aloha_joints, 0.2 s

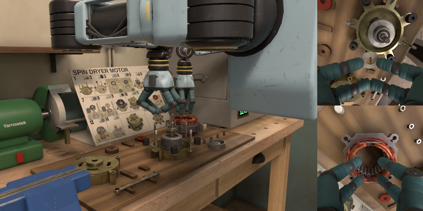R joints 93 53 -101 94 -89 81 77, 508 -266 111, 0 1 -100, -80 59 1, 24, tips 19 -20 131, 19 20 131, -19 20 131, -19 -20 131. L joints 89 15 -91 97 -92 89 -79, 413 -21 140, 0 0 -100, -95 -32 -1, 16, tips 18 16 109, 19 -16 108, -19 -6 108, -19 6 108. Torso joints 766. Base. Camera -135 573 318, 67 -72 -18, -74 -68 0
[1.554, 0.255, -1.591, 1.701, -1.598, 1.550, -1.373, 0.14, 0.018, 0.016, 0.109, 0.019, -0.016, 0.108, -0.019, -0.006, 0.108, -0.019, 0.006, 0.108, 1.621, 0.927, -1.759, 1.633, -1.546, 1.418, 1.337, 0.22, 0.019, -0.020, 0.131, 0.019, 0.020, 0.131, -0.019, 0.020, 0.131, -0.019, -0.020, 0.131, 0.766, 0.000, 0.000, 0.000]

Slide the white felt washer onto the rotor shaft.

[1.565, 0.170, -1.578, 1.666, -1.580, 1.561, -1.325, 0.01, 0.018, 0.014, 0.107, 0.019, -0.012, 0.106, -0.019, -0.003, 0.106, -0.019, 0.003, 0.106, 1.620, 0.925, -1.759, 1.632, -1.546, 1.418, 1.337, 0.22, 0.019, -0.020, 0.131, 0.019, 0.020, 0.131, -0.019, 0.020, 0.131, -0.019, -0.020, 0.131, 0.766, 0.000, 0.000, 0.000]
